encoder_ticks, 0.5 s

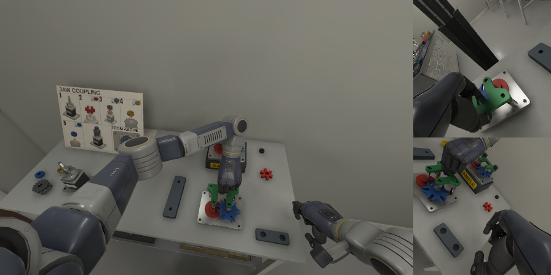R joints 104 70 -116 137 43 -54 24, 323 -228 143, 0 0 -100, 94 34 0, 21, tips 16 21 107, 17 72 108, 6 44 74, -10 40 66, -21 39 60. L joints -2 68 -78 45 94 -109 -131, 437 4 93, -2 -1 -100, 100 -1 -2, 9, tips 15 -29 124, 15 -61 126, 7 -45 63, -11 -43 56, -22 -42 51. Torso joints 682. Base. Camera 113 11 685, 69 11 -72, 16 -99 0
3227,2840,726,3612,2539,1436,2320,21,16,21,107,17,72,108,6,44,74,-10,40,66,-21,39,60,2025,2826,1161,2559,3123,811,553,9,15,-29,124,15,-61,126,7,-45,63,-11,-43,56,-22,-42,51,682,0,0,2048

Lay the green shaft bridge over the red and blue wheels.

3228,2840,726,3612,2539,1436,2320,22,16,22,107,16,72,108,6,43,74,-10,40,66,-21,39,60,2019,2815,1159,2546,3114,823,543,0,17,-47,119,19,-43,119,7,-45,63,-11,-43,55,-22,-42,51,682,0,0,2048
